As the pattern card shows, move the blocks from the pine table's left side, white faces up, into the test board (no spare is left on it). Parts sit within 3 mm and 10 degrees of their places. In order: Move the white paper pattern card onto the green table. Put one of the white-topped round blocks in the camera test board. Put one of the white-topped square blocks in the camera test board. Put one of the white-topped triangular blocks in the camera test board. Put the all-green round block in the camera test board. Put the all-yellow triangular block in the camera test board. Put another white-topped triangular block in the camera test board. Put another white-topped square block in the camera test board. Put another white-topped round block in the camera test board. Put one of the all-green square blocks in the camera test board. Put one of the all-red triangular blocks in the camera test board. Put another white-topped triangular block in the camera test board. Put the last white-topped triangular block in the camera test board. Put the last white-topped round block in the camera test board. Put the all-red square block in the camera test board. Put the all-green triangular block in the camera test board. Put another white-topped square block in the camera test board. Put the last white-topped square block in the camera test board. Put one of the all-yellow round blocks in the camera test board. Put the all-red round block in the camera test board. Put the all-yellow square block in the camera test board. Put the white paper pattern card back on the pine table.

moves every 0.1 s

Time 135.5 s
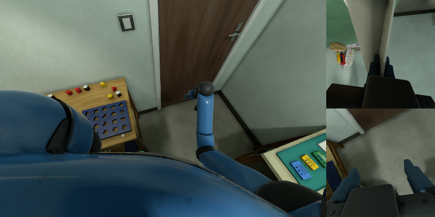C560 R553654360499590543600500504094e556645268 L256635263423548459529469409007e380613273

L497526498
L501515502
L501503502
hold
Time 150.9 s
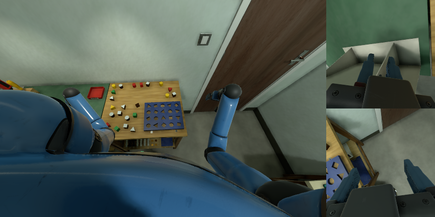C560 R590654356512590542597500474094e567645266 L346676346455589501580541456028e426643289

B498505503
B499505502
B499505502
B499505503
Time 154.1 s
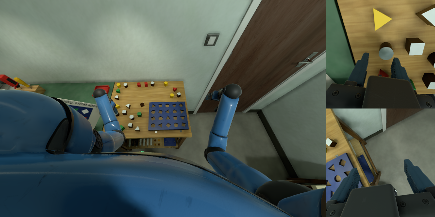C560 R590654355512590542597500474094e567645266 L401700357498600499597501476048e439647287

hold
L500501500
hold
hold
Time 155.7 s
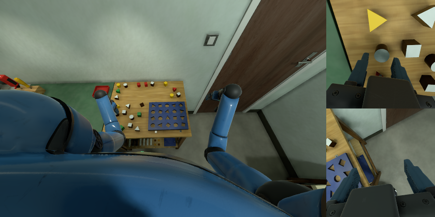C560 R590654356512590542597500474094e567645266 L402702357500600500597500476048e439647286

hold
L502512500
L503524501
L502521501
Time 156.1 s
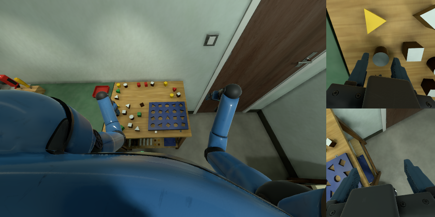C560 R590654356512590542597500474094e567645266 L402705357500600500597500476048e440647286

L500512500
L500505500
hold
hold
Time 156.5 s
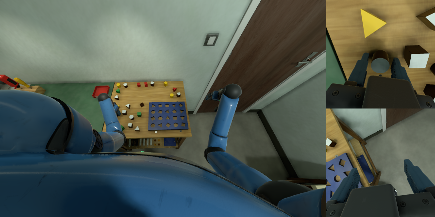C560 R590654356512590542597500474094e567645266 L402710357500600500597500476048e440647286

L500500500500500500460
L500500500500500499460
L500499500500500500460
hold
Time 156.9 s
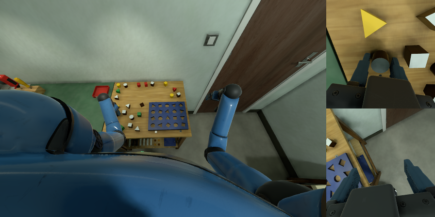C560 R590654356512590542597500474094e567645266 L402710357500600500597500476036e440647286

L500500499500500500460
L500500499500500500490
L501498500500500500490
L504485499500500500490
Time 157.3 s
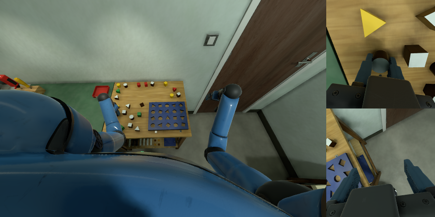C560 R590654356512590542597500474094e567645266 L403709357500600500597500477033e440647286

L509471497
L522468492
L535473488
L542483485
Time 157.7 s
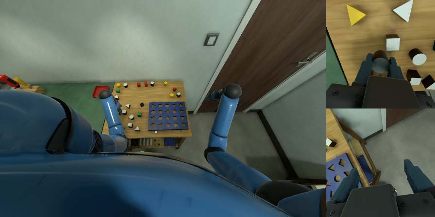C560 R590654356512590542597500474094e567645266 L414696353499600501597501477033e444649281

L546493484499500499500
L547498484
L547500484
L548500483
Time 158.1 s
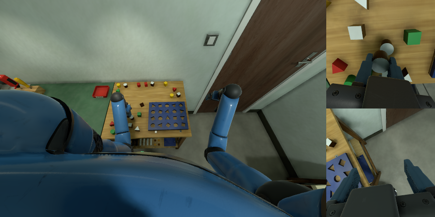C560 R590654355512590542597500474094e567645266 L435695346500600500597500477033e451652271

L548500483
L547500483
L547500484
L547500484
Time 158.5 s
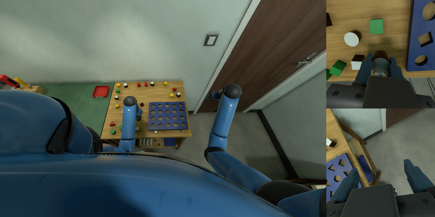C560 R590654356512590542597500474094e567645266 L453695340500600500597500477033e453652262

L548501484
L548501484
L546502485
L537507487
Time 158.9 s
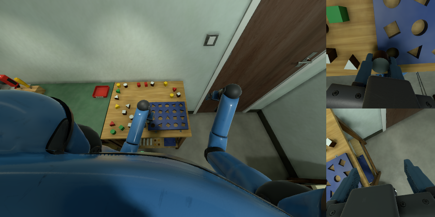C560 R590654356512590542597500474094e567645266 L476696332499600500597501476033e453652257

L527510490
L514507495
L504502499
L501500500
hold
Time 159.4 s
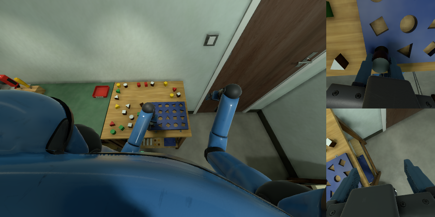C560 R590654356512590542597500474094e567645266 L481698330500600500597500477033e452652257

L500501500
L501509500
L502516499
L501516499
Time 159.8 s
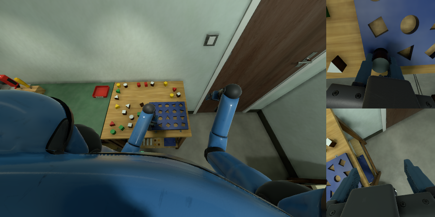C560 R590654356512590542597500474094e567645266 L482701330500600500597500477033e452652257

L500513500
L500511500
L500509500
L500505500
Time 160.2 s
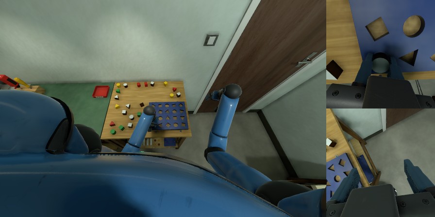C560 R590654356512590542597500474094e567645266 L482708330500600500597500477033e452652256

hold
hold
L500500500499500500510
L500500500499500500507
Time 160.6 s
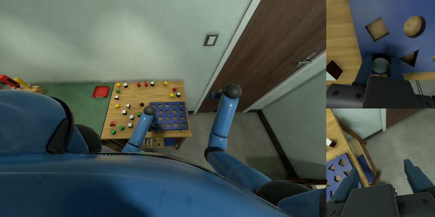C560 R590654356512590542597500474094e567645266 L482708330500600499597500477033e452652257

hold
hold
hold
hold
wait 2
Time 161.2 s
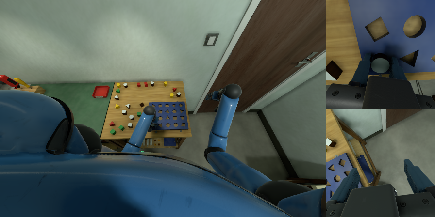C560 R590654356512590542597500474094e567645266 L482708330500600499597500477040e452652257

L500492500
L500477500
L490475500500499500500
L473485499500497500500
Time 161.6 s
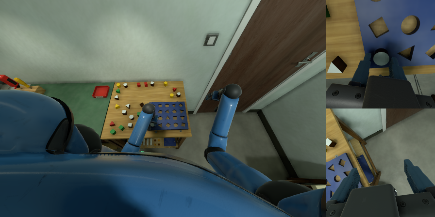C560 R590654356512590542597500474094e567645266 L481702330500600499597500477040e452652256

L460495499500496500503
L455499499500496500500
L453500499500496501500
L453500499501496501500
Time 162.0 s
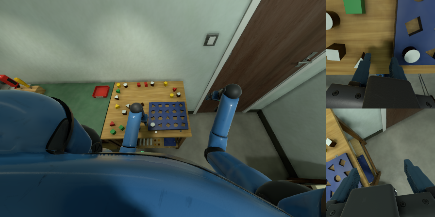C560 R590654356512590542597500474094e567645266 L461699330501600499599499483040e453652252

L453500499501496501500
L453500499500495501500
L458502500500496501500
L468505500500497501500
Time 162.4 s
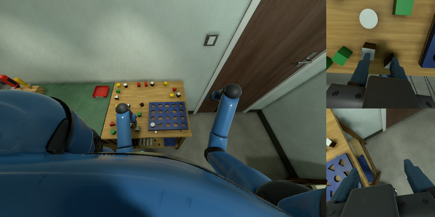C560 R590654356512590542597500474094e567645266 L441699330501600500599499490043e455652252

L480505500
L491503500
hold
hold
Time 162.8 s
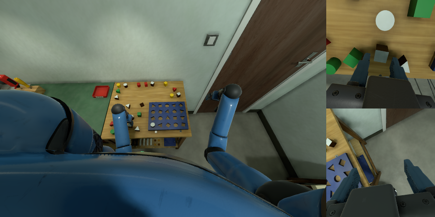C560 R590654356512590542597500474094e567645266 L436701330500600500600500491043e455652253

hold
hold
L500511500
L501521501500501500500
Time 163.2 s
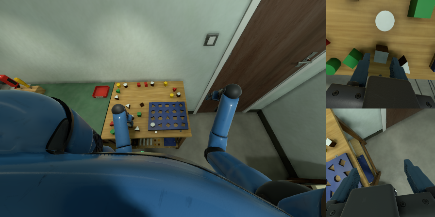C560 R590654356512590542597500474094e567645266 L436703330500600500600500491043e455652253

L501519501
L500512501
L500506500
hold
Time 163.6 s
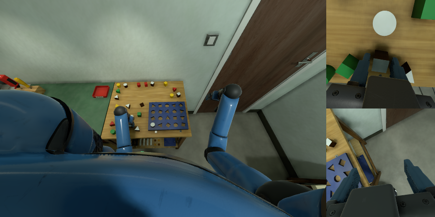C560 R590654356512590542597500474094e567645266 L436709330500600500599500490043e455652253

hold
L500499500500500500460
L500499500500500500460
L500500500500500500460
hold
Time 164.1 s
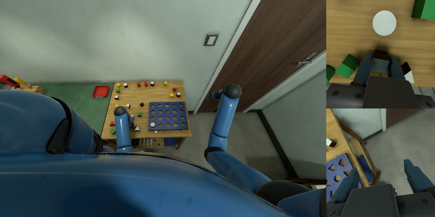C560 R590654356512590542597500474094e567645266 L436709330500600500599500490037e455652253

L500500500500500500463
hold
L500497500
L503485501500499500500
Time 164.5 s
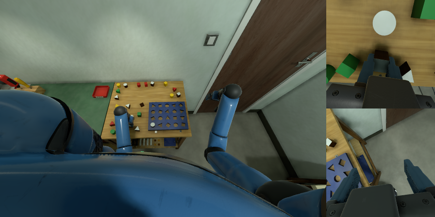C560 R590654356512590542597500474094e567645266 L436708330500600500600500490028e455652253

L509472503500497500500
L521469507500493500500
L532473511500489500500
L539483514500486500500
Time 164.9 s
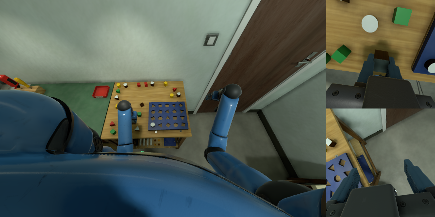C560 R590654356512590542597500474094e567645266 L447695334499600501600501503028e454652255

L543492515500484499500
L544497515500484499500
L545499516500484499500
L546501516500483499500
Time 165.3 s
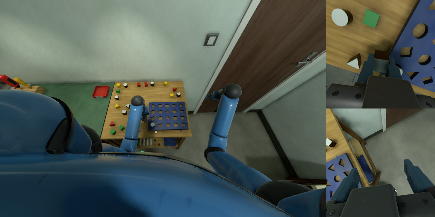C560 R590654356512590542597500474094e567645266 L465694340499600500597501525028e454652262

L544503515500484499500
L535507512500487499500
L526509509500491499500
L514507505500495499500
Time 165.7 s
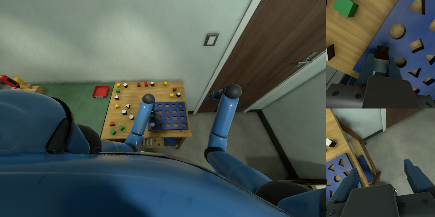C560 R590654355512590542597500474094e566645266 L481697345500600500590500544028e457652270

hold
hold
hold
L500508500
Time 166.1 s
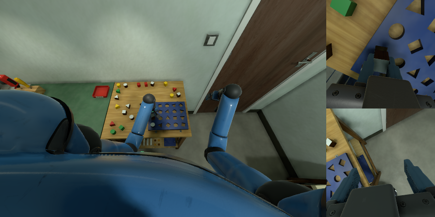C560 R590654356512590542597500474094e567645266 L481698346500600500589500545028e457652271

L500516500
L500516499
L499513500
L499511500
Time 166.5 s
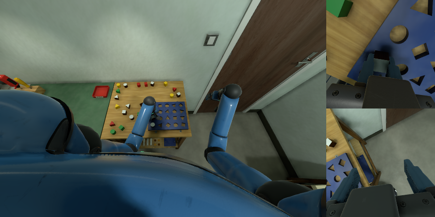C560 R590654355512590542597500474094e567645266 L481704346500600500589500545028e457652270

L500509499
L500505500
L500502500
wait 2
L500500500499500500510
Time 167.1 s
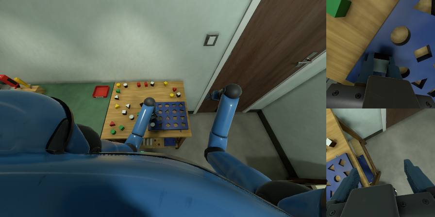C560 R590654356512590542597500474094e567645266 L481707346500600500589500545028e457652270

L500500500499500500507
hold
hold
hold
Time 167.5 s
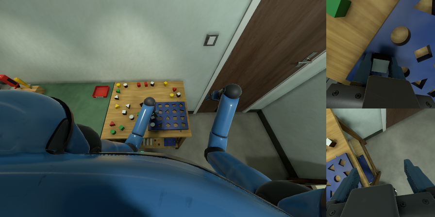C560 R590654356512590542597500474094e567645266 L481707346500600499589500545035e457652270

hold
L500490500
L500474500
L491471493
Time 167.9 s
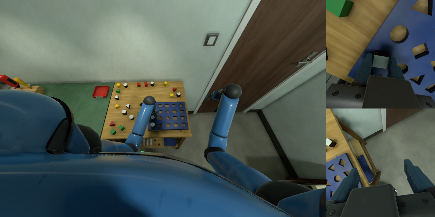C560 R590654356512590542597500474094e567645266 L481702346500600499589500545035e457652270

L475482480500501500500
L463493471500501500513
L458498468500501500500
L457500467500502500500
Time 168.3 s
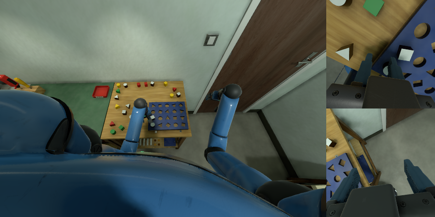C560 R590654356512590542597500474094e567645266 L467696335501600500590499543035e453652258

L458501467
L464505472500501501500
L475512480
L486513488
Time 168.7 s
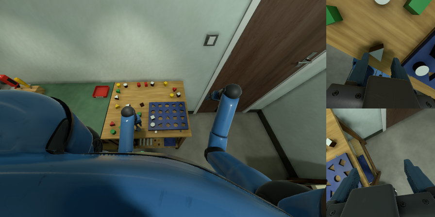C560 R590654356512590542597500474094e567645266 L452699323501600500591499542048e454651244

L494507495
hold
hold
hold
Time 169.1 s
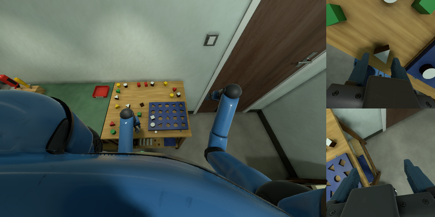C560 R590654356512590542597500474094e567645266 L450701322500600500591500542048e454651242

L500512500
L500524501
L500521500
L500512500
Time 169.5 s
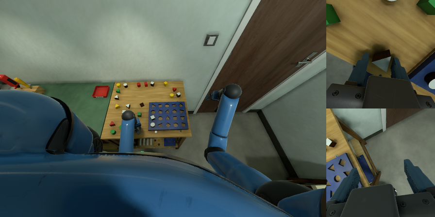C560 R590654356512590542597500474094e567645266 L450709322500600500591500542048e454651242

L500506499
L500501500
hold
L500499500500500500460
L500500500500500500460
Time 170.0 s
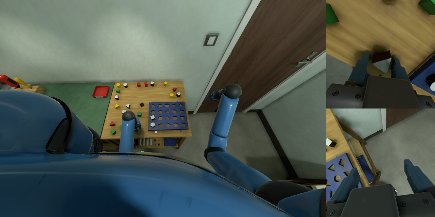C560 R590654356512590542597500474094e567645266 L450709322500600500591500542048e454651242

L500500500500500500460
hold
L500500500500500500463
hold
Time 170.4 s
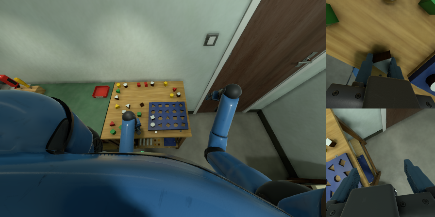C560 R590654356512590542597500474094e567645266 L450710322500600500591500542033e454651242

L501497500
L504485500500501500500
L509473502500503500500
L520470504500507500500
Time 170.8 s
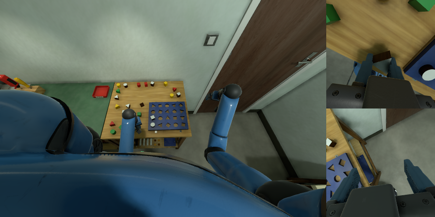C560 R590654356512590542597500474094e567645266 L453701323500600500592500538033e454651243

L531473506500510500500
L539483507500512500500
L544491508500513499500
L545497509499514499500
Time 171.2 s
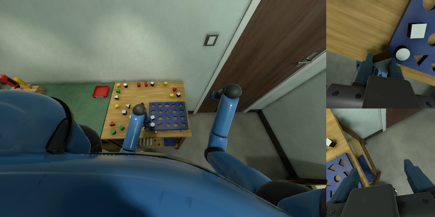C560 R590654356512590542597500474094e567645266 L471695326500600501598500520033e451652249

L545499509499514499500
L546501509500514499500
L545503509500514500500
L536507507500511500500
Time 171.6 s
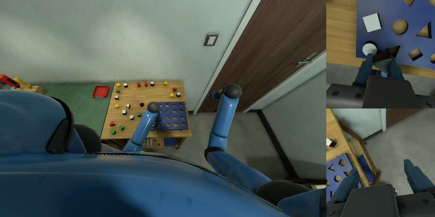C560 R590654356512590542597500474094e567645266 L489695329499600500600501501033e453652260

L526510505500508499500
L514507502
hold
hold
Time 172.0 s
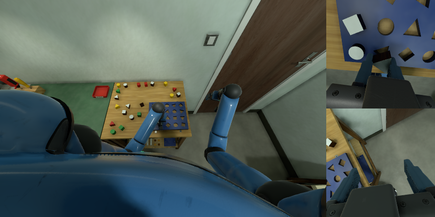C560 R590654356512590542597500474094e567645266 L496698331500600500600500494033e455652263

hold
hold
hold
L500509500
L500516500499500500500
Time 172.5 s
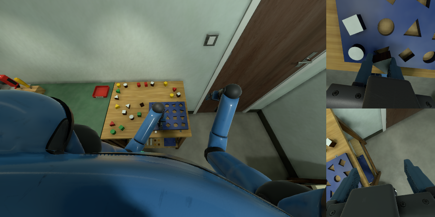C560 R590654356512590542597500474094e567645266 L496700331500600500600500494033e455652263

L500516500
L500513500
L500511500
L500509500
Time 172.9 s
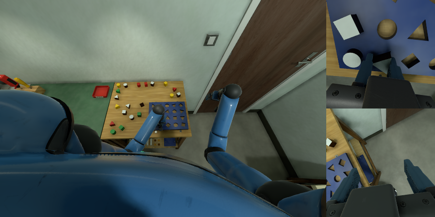C560 R590654356512590542597500474094e567645266 L496705331500600499600500494033e455652263

L500506500
hold
hold
L500500499500500501510
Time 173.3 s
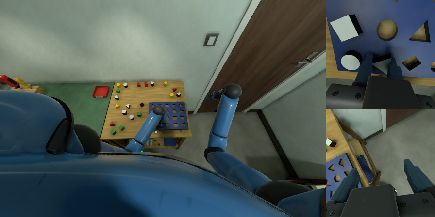C560 R590654356512590542597500474094e567645266 L496707331500600499600500494033e455652263

L500500499500500501507
hold
hold
hold
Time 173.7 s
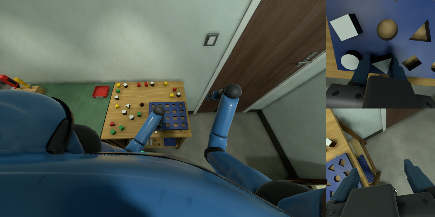C560 R590654356512590542597500474094e567645266 L496707330499600499600501494040e455652262

hold
L500491501
L500476501
L489475498
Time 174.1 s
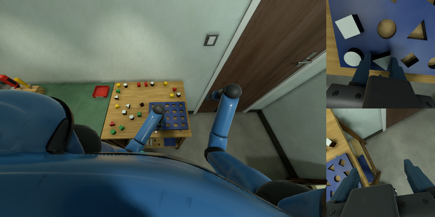C560 R590654356512590542597500474094e567645266 L496704331499600500600501494040e455652263

L469487494500499500500
L454497492500499500509
L450500492500499500500
L451501492500499500500
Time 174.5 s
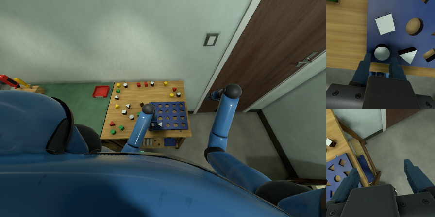C560 R590654356512590542597500474094e567645266 L479699328500600500600500496040e451652254

L452501492500498500500
L452500492
L451500493500499501500
L451500493
